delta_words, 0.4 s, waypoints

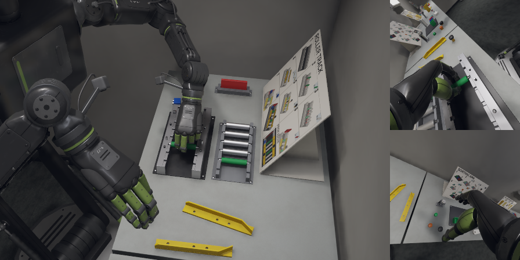R -119 618 459, 0 100 0, 88 0 -47, 96, tips 15 -12 123, 21 106 124, 4 106 125, -13 107 122, -28 104 102. L -27 944 912, -2 100 0, 16 0 99, 13, tips 15 -34 124, 23 -62 125, 6 -61 125, -10 -43 56, -22 -42 51. Base. Camera 991, 1 70 72, 100 -1 0

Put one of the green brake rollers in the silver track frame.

R right 0 L down 3 tipaway 0 close 13t501489496i499504499m499506497r500501500l501500500 B500500500
